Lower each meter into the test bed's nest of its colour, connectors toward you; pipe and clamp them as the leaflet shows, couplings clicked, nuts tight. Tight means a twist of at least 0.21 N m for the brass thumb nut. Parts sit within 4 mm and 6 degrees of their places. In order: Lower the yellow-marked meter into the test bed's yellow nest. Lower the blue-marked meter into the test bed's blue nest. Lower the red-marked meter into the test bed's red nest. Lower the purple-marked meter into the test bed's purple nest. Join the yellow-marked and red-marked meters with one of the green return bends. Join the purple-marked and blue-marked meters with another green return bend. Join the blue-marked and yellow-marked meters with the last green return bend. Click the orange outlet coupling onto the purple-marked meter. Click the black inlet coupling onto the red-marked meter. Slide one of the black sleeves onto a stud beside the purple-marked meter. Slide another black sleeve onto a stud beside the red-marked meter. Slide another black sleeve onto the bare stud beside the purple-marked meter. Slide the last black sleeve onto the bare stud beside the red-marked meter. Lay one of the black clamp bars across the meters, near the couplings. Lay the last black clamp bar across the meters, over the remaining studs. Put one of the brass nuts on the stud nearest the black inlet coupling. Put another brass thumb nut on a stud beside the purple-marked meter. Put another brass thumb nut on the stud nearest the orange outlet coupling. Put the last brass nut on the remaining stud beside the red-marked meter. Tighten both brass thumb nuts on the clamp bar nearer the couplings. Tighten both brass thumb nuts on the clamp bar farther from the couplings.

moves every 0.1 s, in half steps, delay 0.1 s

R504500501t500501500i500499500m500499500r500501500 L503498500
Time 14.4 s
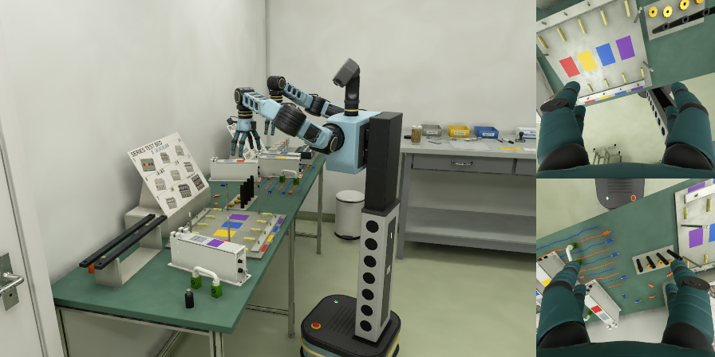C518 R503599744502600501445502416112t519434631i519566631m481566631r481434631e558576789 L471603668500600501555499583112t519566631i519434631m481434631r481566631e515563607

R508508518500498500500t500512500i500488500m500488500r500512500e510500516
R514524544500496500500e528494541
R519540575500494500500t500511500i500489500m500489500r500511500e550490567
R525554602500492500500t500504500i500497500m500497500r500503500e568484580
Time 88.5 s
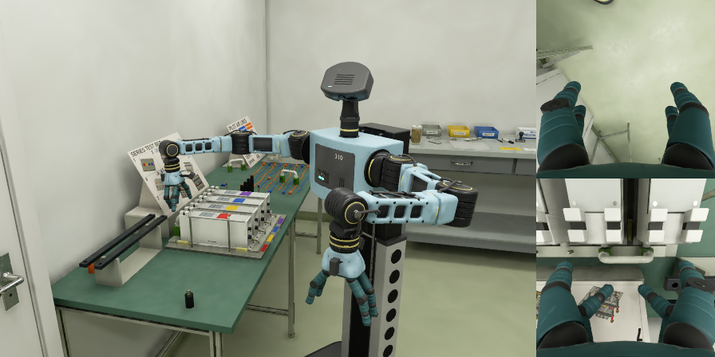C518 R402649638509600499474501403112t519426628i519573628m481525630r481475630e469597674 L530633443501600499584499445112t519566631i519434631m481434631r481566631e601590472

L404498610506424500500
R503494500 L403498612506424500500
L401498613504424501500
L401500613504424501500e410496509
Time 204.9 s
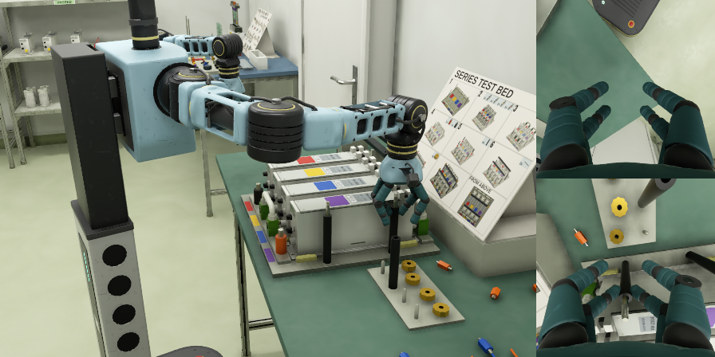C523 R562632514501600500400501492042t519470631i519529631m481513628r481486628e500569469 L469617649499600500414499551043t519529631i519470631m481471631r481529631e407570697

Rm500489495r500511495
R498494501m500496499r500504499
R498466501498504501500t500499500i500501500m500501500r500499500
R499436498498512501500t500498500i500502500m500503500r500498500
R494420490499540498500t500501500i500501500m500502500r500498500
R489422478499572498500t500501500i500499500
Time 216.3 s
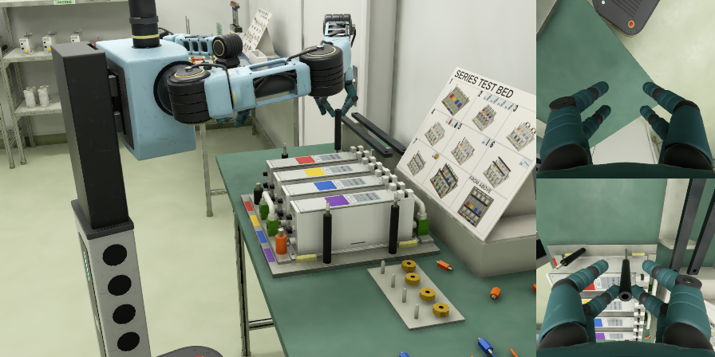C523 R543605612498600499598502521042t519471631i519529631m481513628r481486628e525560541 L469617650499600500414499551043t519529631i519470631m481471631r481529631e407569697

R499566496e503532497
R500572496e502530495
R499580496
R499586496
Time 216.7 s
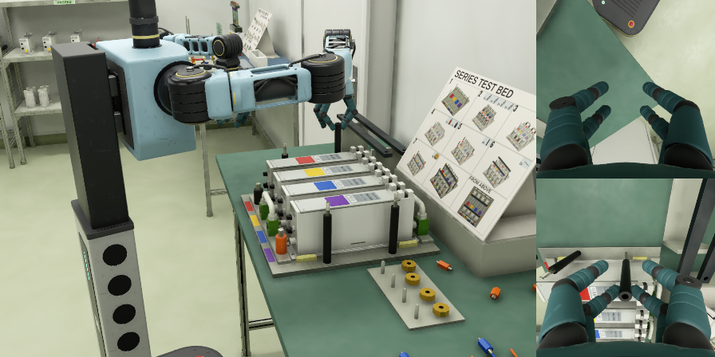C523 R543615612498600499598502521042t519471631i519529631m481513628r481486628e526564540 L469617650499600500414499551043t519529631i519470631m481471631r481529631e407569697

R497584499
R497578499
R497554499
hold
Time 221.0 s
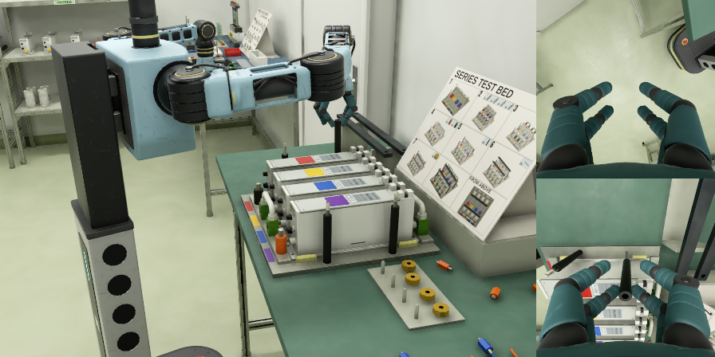C523 R543611611498600499598502520037t519473631i519526631m481514628r481485628e525563539 L443617739500600499474499403033t519525631i519475631m481475631r481525631e379567693

Rm500492497 B499500473
B499500464
Rm500509502r500491502 B499499456
Rm500515504r500485504 B499499448
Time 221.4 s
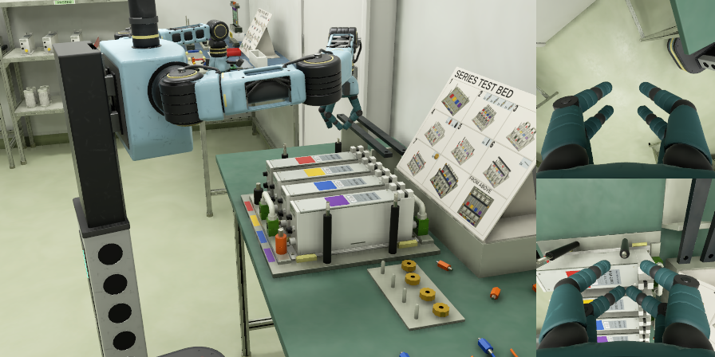C523 R546611598498600499599502511037t519473631i519526631m481508626r481491626e522563529 L459617735500600499465499406033t519525631i519475631m481475631r481525631e391567695

Rm500516505r500484505 B498499440
Rm500511503r500489503 B498500434
B498500428
Rm500504501r500497501 B498499423
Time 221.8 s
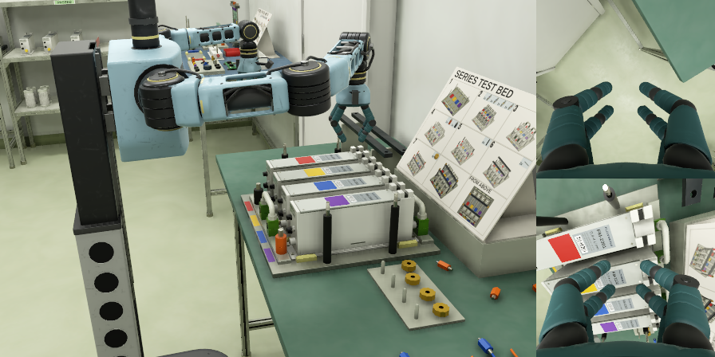C523 R549611573498600500600502492037t519473631i519526631m481524631r481476630e512563509 L489617723500600499448499414033t519525631i519475631m481475631r481525631e415567697

B498499419
B497499416
Rr500499500 B497499414
B498499413
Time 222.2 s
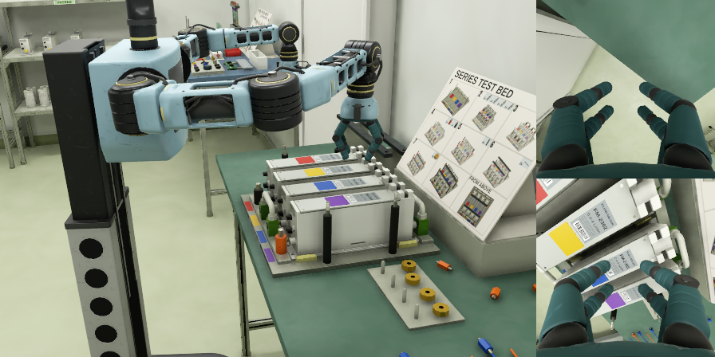C523 R547611545498600500596502472037t519473631i519526631m481526631r481474631e500563493 L519617704499600499432499427033t519525631i519475631m481475631r481525631e437567695

B498500414
B497500415
B497499418
B498499421
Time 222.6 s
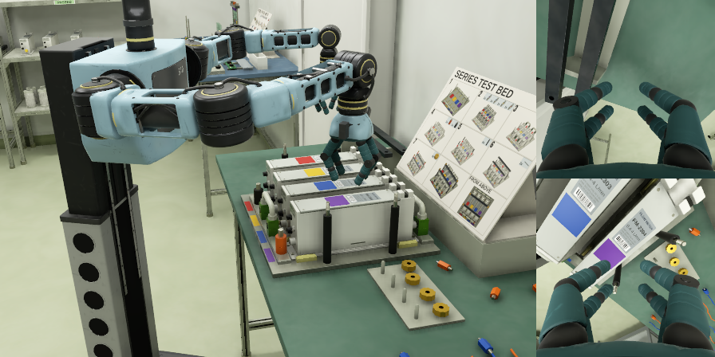C523 R534611510498600501585502447037t519473631i519526631m481526631r481474631e472563470 L551617671499600499414499448033t519525631i519475631m481475631r481525631e473567682

B498499425
B498500430
B498500436
B499500444
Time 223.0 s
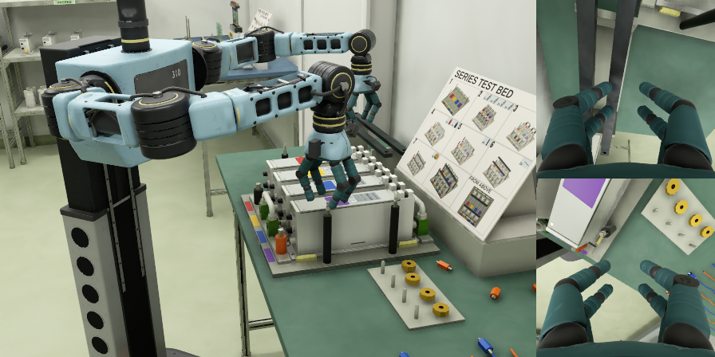C523 R519611486498600501572502431037t519473631i519526631m481526631r481474631e450563460 L568617640499600500406499467033t519525631i519475631m481475631r481525631e494567667

B499499451
B499499460
B499500468
B499500477
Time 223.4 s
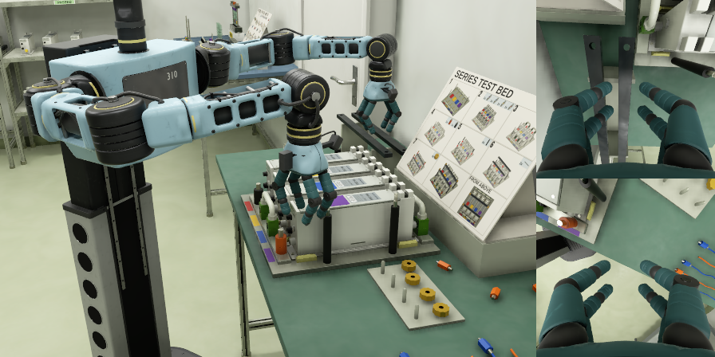C523 R509611474498600502564502423037t519473631i519526631m481526631r481474631e439563457 L575617622499600500403499477033t519525631i519475631m481475631r481525631e503567658

B500500486
hold
hold
hold
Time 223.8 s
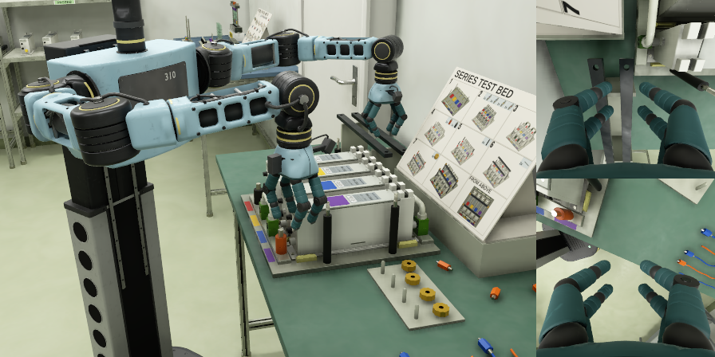C523 R506611471498600502561502421037t519473631i519526631m481526631r481474631e434563456 L577617617499600500402499481033t519525631i519475631m481475631r481525631e508567654

hold
hold
L490502530
L484508564
L475512600
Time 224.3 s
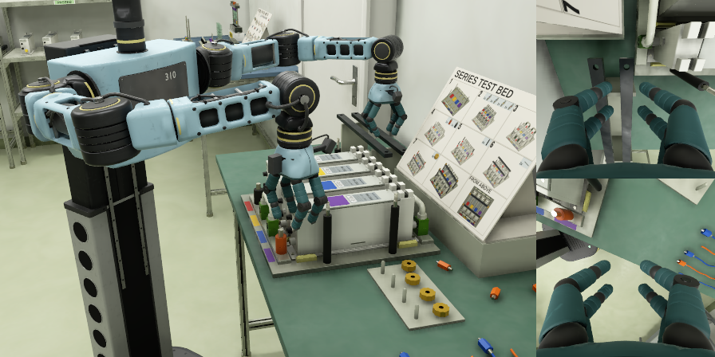C523 R506611471498600502561502421037t519473631i519526631m481526631r481474631e434563456 L576617619499600500402499481033t519525631i519475631m481475631r481525631e506567656

L470512621500498500500
L466512632
L465514636
L467520629
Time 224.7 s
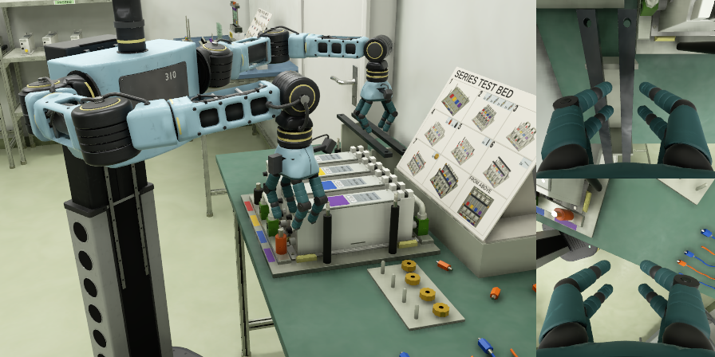C523 R506611472498600502561502421037t519473631i519526631m481526631r481474631e434563456 L572619637499600499402499480033t519525631i519475631m481475631r481525631e496565663

L470530615
L476546580
L484556547
L490548519
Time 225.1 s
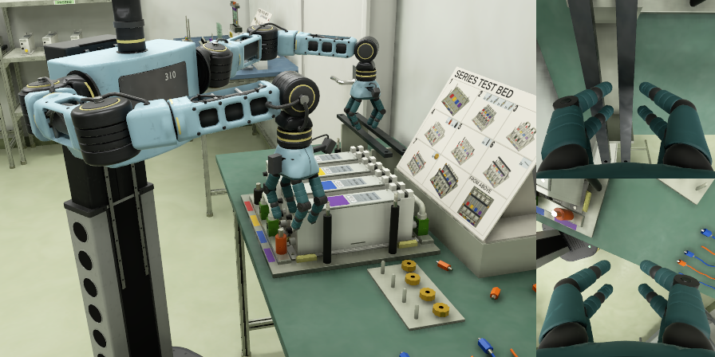C523 R506611471498600502561502421037t519473631i519526631m481526631r481474631e434563456 L568625654499600499402499480033t519525631i519475631m481475631r481525631e491563666

hold
hold
hold
hold
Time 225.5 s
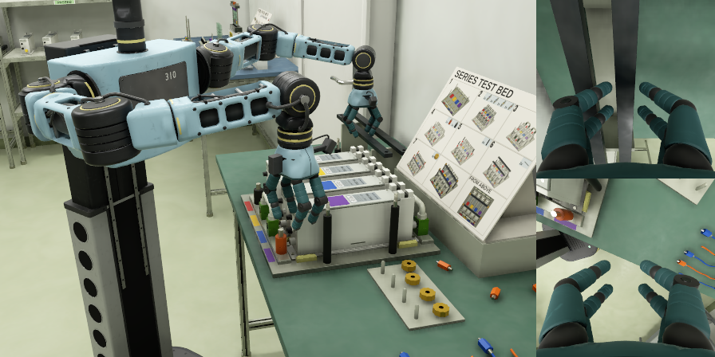C523 R506611471498600502561502421037t519473631i519526631m481526631r481474631e434563456 L568630655499600499402499480033t519525631i519475631m481475631r481525631e491563666

Lt500494500i500506500m500506500r500495500
Lt500488500i500512500m500512500r500489500
Lt500488500m500512500r500489500
Lt500498499i500504499m500504499r500496499
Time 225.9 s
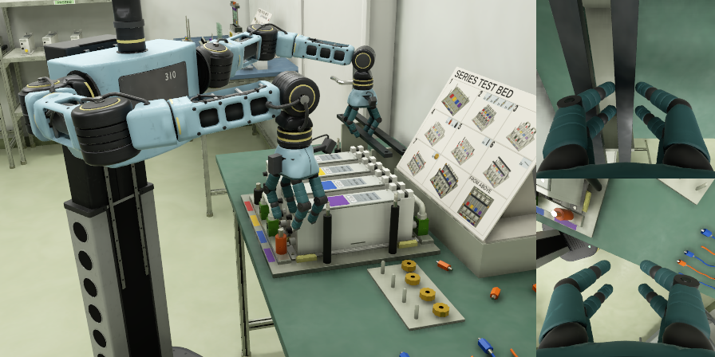C523 R506611471498600502561502421037t519473631i519526631m481526631r481474631e434563456 L568630655499600500402499480021t519518631i519481631m481481631r481519631e491563666

Lt500488494i500520491m500520491r500482492
Lt500477487i500536478m500535478r500466480
Lt500471483i500542470m500542470r500459472
Li500541471m500540471
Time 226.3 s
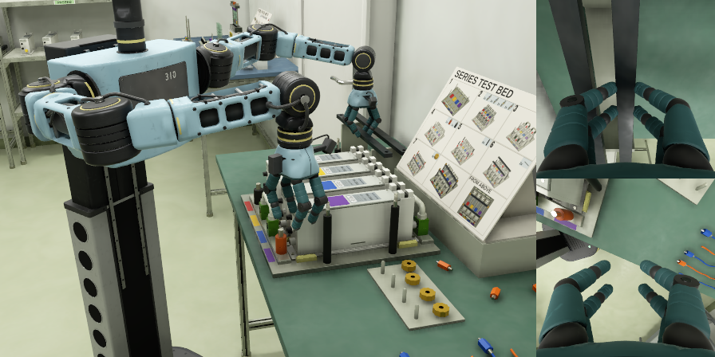C523 R506611471498600501561502421037t519473631i519526631m481526631r481474631e434563456 L568630655499600500402499480017t519517630i519483631m481483630r481517630e491563666

Lt500473485m500540472r500461473
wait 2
L497462497
L492428490e491500504
L479404463e488502507
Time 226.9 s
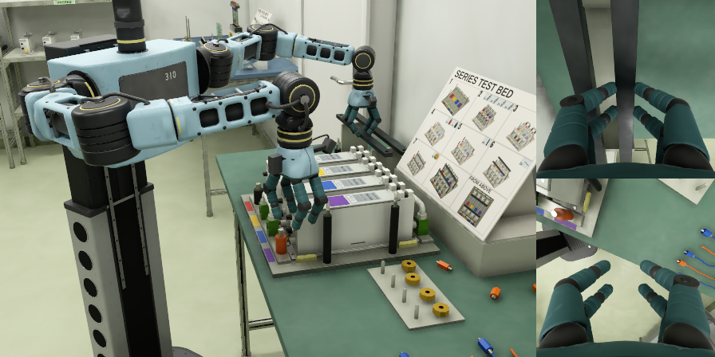C523 R506611471498600501561502421037t519473631i519526631m481526631r481474631e434563456 L568629655499600500402499480017t519516630i519483630m481483630r481517630e491563666

L463402433
L449424402
L437452383
L432476370
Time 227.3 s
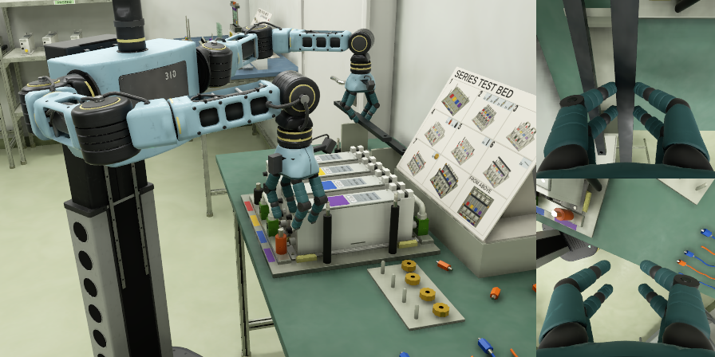C523 R506611471498600501561502421037t519473631i519526631m481526631r481474631e434562456 L563614645500600500402500480017t519516630i519483630m481483630r481517630e487563668

L430488364
L427494363498500501500
L424498362
L424498362
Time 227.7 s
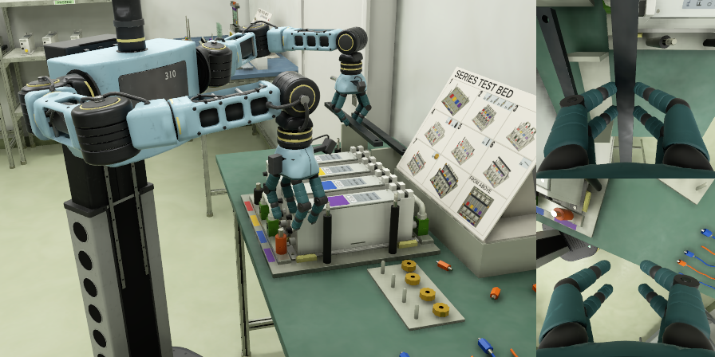C523 R506611471498600502561502421037t519473631i519526631m481526631r481474631e434562456 L554612627500600500402500480017t519516630i519483630m481483630r481517630e487562668

L424500362e547512477
L427500363
L427500363
L424498362
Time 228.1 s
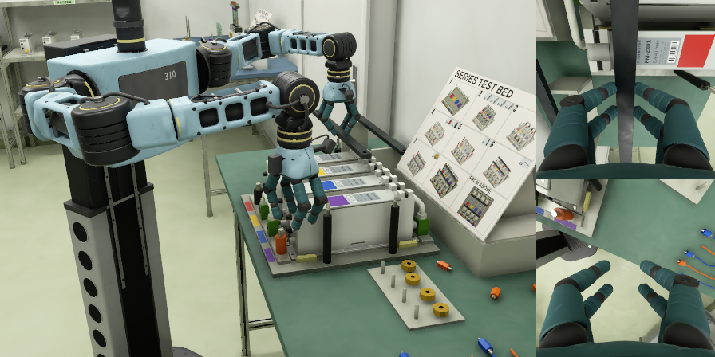C523 R506611471498600501561502421037t519473631i519526631m481526631r481474631e434563456 L542613603500600500402500480017t519516630i519483631m481483630r481517630e495564664

L424498360
L422498361
L424498360
L424498360
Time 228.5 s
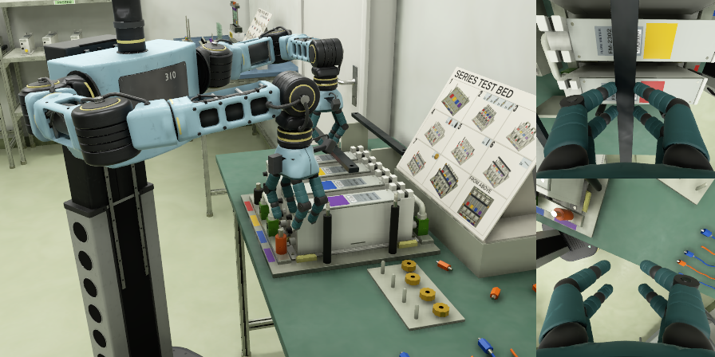C523 R506611471498600501561502421037t519473631i519526631m481526631r481474631e434563456 L531613582500600500402500480017t519516630i519483631m481483630r481517630e509567653

L427498363e593518382
L434498376
L444498395
L460496430
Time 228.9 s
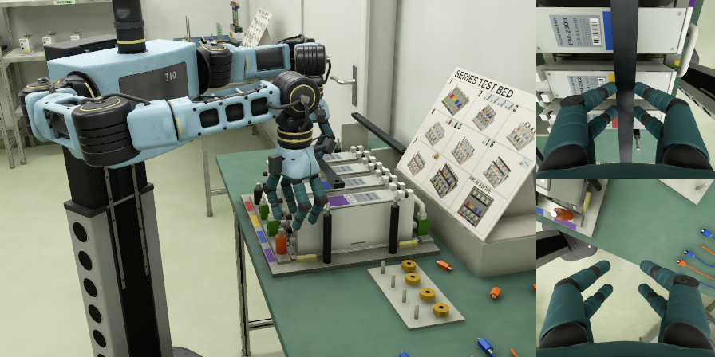C523 R506611471498600501561502421037t519473631i519526631m481526631r481474631e434563456 L521613562500600500402500480017t519516630i519483631m481483630r481517630e522570636

hold
hold
L494498496
hold
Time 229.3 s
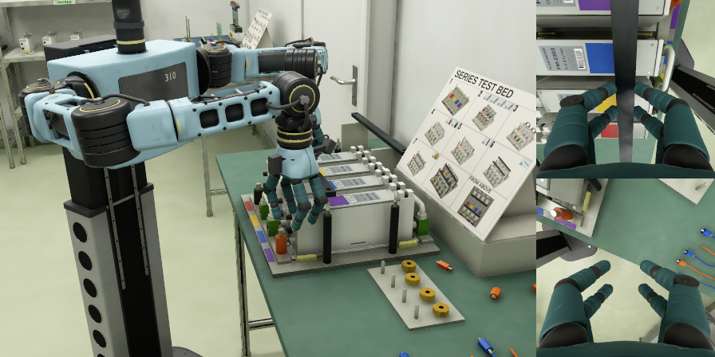C523 R506611471498600502561502421037t519473631i519526631m481526631r481474631e434563456 L517612555500600500402500480017t519516630i519483631m481483630r481517630e524570631

hold
Lt500474486i500541470m500540471
hold
L497500499
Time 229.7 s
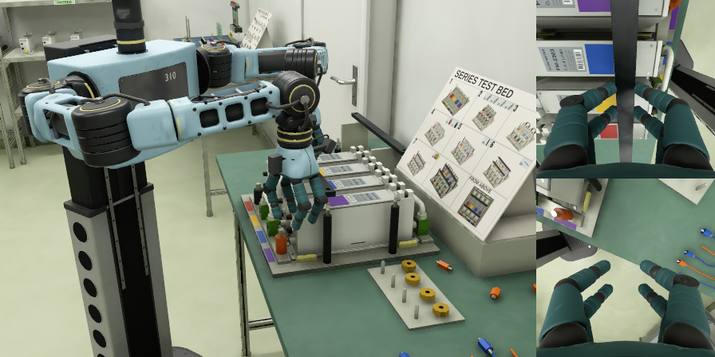C523 R506611471498600502561502421037t519473631i519526631m481526631r481474631e434563456 L517613555499600499402499480017t519516630i519483630m481484630r481517630e524570630

L500504500
L502508499
L502514499502502499500
L499520498
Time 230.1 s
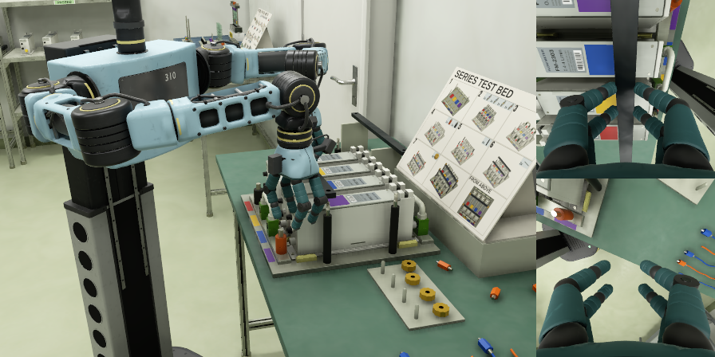C523 R506611471498600502561502421037t519473631i519526631m481526631r481474631e434563456 L518613555499600499402499480017t519516630i519483630m481484630r481517630e524570631

L497526499
L496526500
hold
hold
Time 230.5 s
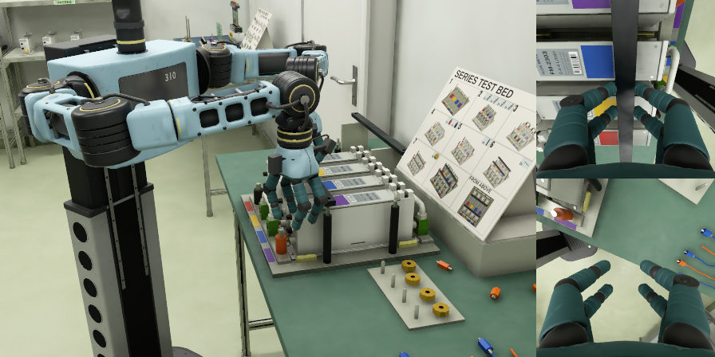C523 R506611471498600502561502421037t519473631i519526631m481526631r481474631e434563456 L518617555500600500402500481017t519516630i519483630m481484630r481517630e524572630

hold
hold
hold
L498510501
L498522501
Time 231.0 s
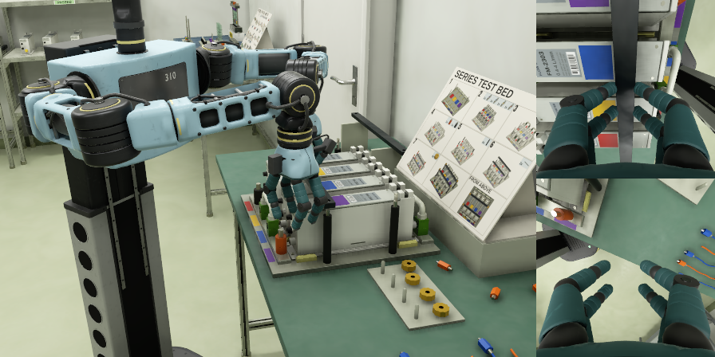C523 R506611471498600502561502421037t519473631i519526631m481526631r481474631e434563456 L518618555500600500402500481017t519516630i519483630m481484630r481517630e524572630

L500530500
L498532501
L498524501
Lt500473485i500540472m500540472
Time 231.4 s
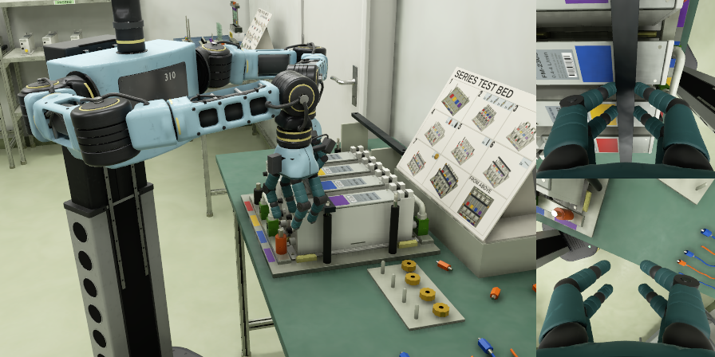C523 R505610471499600501561502421037t519473631i519526631m481526631r481474631e434563456 L518621555500600500402500481017t519516629i519483630m481484630r481516630e524573631

L500522500500500500500
hold
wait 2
L503510497
L507500495
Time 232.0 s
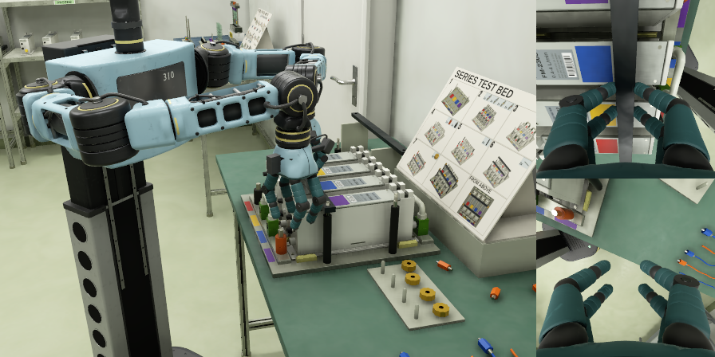C523 R505611471499600502561502421037t519473631i519526631m481526631r481474631e434563456 L518621555501600499402501481017t519516629i519483630m481483630r481516629e524573631

L509498494
L509500496
L506500498
L501500497
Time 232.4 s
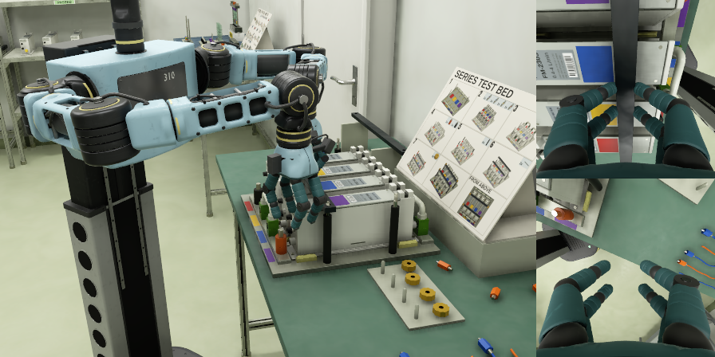C523 R506611472499600501561502421037t519473631i519526631m481526631r481474631e434563456 L518621555500600500402500481017t519516629i519483630m481484630r481517629e524573630

L497500497
L493500498
L490500497
hold
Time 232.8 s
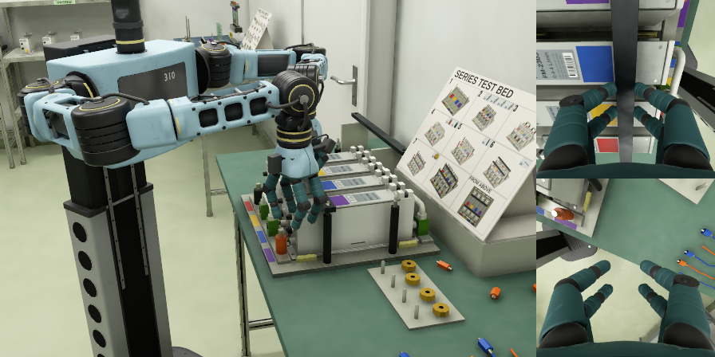C523 R506611471498600501561502421037t519473631i519526631m481526631r481474631e434563456 L518621555500600500402500481017t519516629i519483630m481483630r481517629e524573630

L493500498
L496500501
L501502502
L506502504
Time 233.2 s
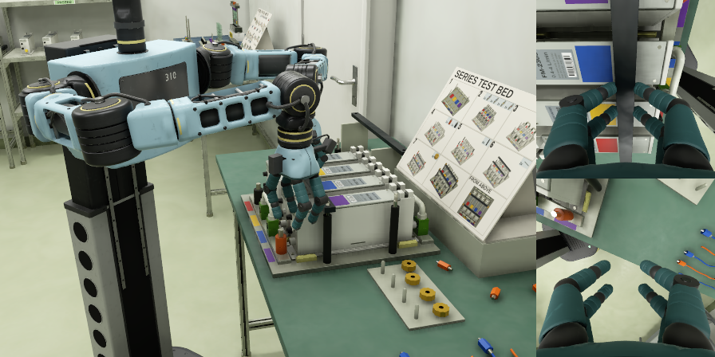C523 R506611471498600502561502421037t519473631i519526631m481526631r481474631e434563456 L518621555500600500402500481017t519516629i519483630m481483630r481517629e524573631

L506502504
L507502506
L502502506
L500502504
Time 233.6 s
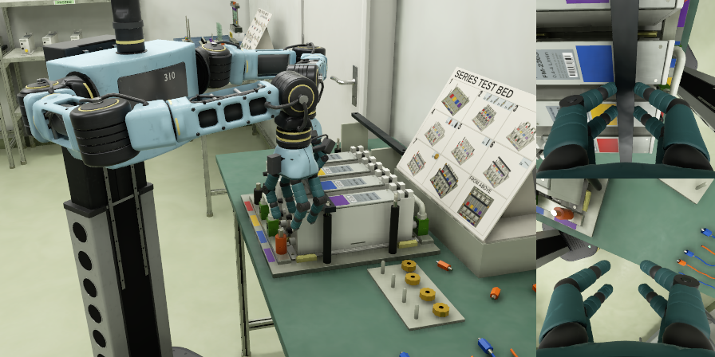C523 R506611471499600502561502421037t519473631i519526631m481526631r481474631e434563456 L518621555500600500402500481017t519516629i519483630m481484630r481517629e524573631

L496502506
L493504505
L496506500
L498508494
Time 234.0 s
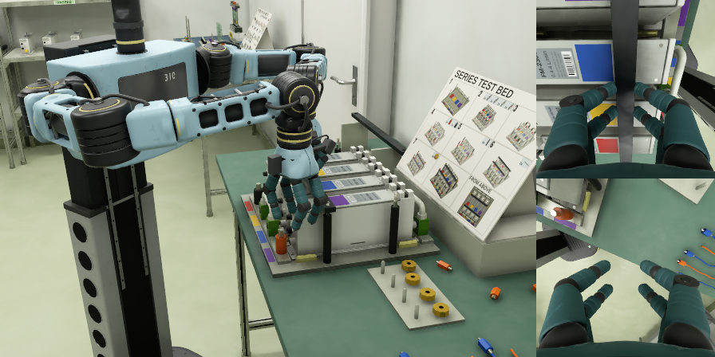C523 R506611471498600502561502421037t519473631i519526631m481526631r481474631e434563456 L518622555500600500402500481017t519516629i519483630m481483630r481517629e523573632

L498512494
L499512496
L499510498
hold
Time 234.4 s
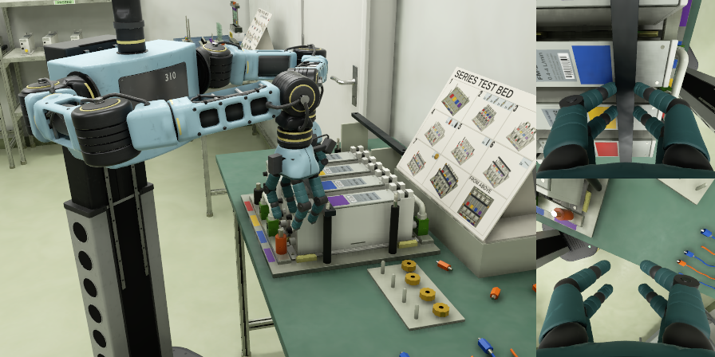C523 R506611471498600502561502421037t519473631i519526631m481526631r481474631e434563456 L518623555500600500402500481017t519516629i519483630m481483630r481517629e524574631

hold
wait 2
Lt500486494i500523489m500523489r500478490
L500496500t500499500i500499500m500499500r500499500
L503472501t500502500i500498500m500498500r500502500
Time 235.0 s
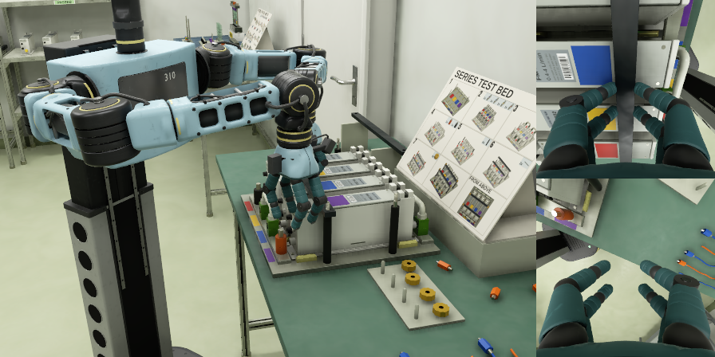C523 R506611471498600502561502421037t519473631i519526631m481526631r481474631e434563456 L518624555500600500402500481018t519517629i519482630m481483630r481517630e524574631

L510446509t500504500i500496500m500496500r500504500
L535440536
L562454564
L584476587t500502500i500497500m500497500r500502500
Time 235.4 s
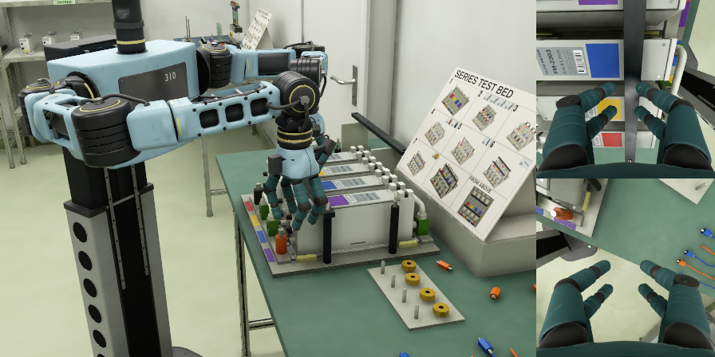C523 R506611471498600502561502421037t519473631i519526631m481526631r481474631e434563456 L521617557500600500402500481025t519521629i519479630m481480630r481521630e523572632

L594490596501498502500t500502501m500497501r500502501
L599498599t500503502i500497501r500503501
L601500598m500498501
L601502598
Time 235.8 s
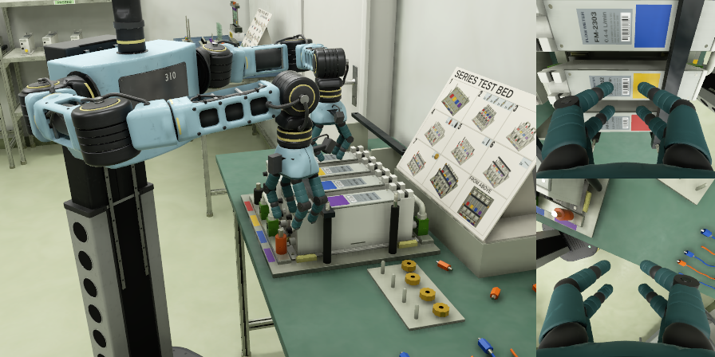C523 R506611472498600502561502421037t519473631i519526631m481526631r481474631e434563456 L538615573499600499402499480031t519524631i519476631m481477631r481523631e514569647

L601502600m500499500
L603502599
L603500599
L603502599
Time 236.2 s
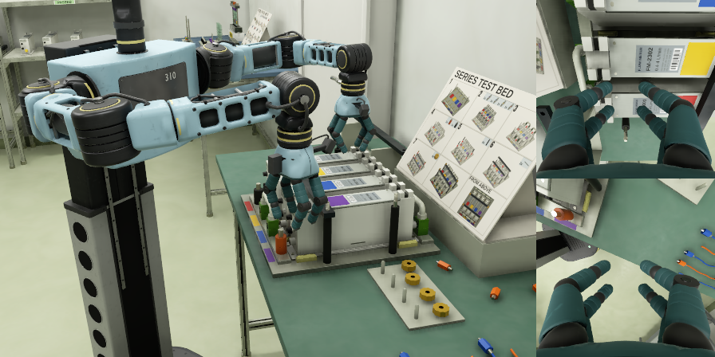C523 R506611471498600502561502421037t519473631i519526631m481526631r481474631e434563456 L552616587499600499402498480032t519524631i519475631m481476631r481524631e510568652

L601502600
L601502600501498497500
L599502599
L598502597
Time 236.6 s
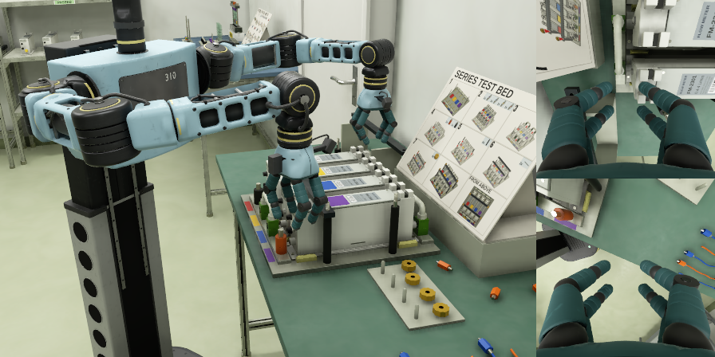C523 R506611471499600502561502421037t519473631i519526631m481526631r481474631e434563456 L569616602498600499402498479032t519524631i519475631m481476631r481524631e509568653

L597502595
L589500585e529504469
L573500572e531502469
L549500547e523498476
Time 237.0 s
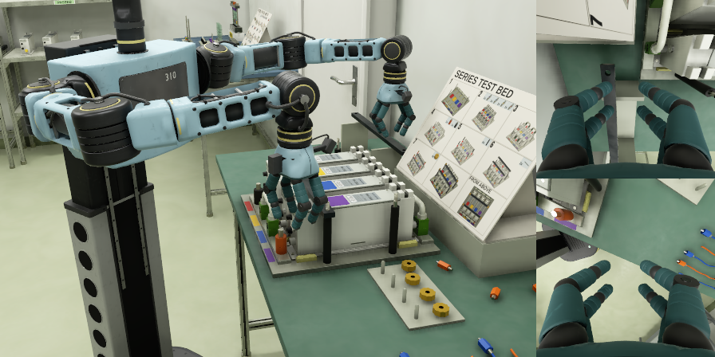C523 R506611471499600501561502421037t519473631i519526631m481526631r481474631e434563456 L584617617498600499402498479032t519524631i519475631m481476631r481524631e512569650

L525498525501500497500
hold
hold
hold
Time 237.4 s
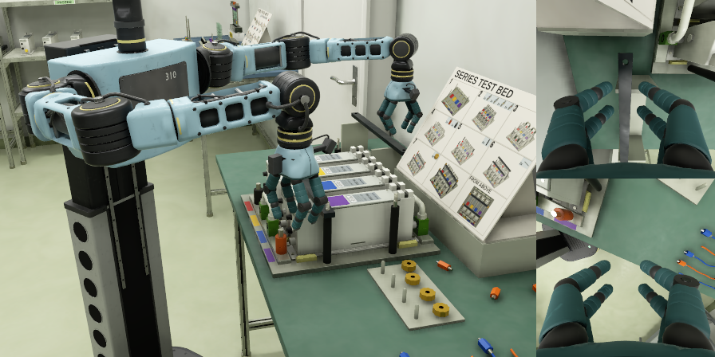C523 R506611471498600502561502421037t519473631i519526631m481526631r481474631e434563456 L588617622499600499402499479032t519524631i519475631m481476631r481524631e514568647

hold
L492504533t500501500m500499500r500501500
L484510569
L474516609
L469520628
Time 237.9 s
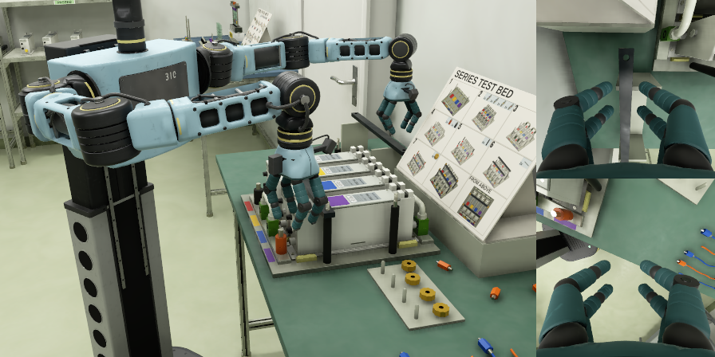C523 R506611471498600502561502421037t519473631i519526631m481526631r481474631e434563456 L588618625499600499402499479033t519525631i519475631m481475631r481525631e513568649

L467524635
L470532626502502499500
L479548594
L486560557
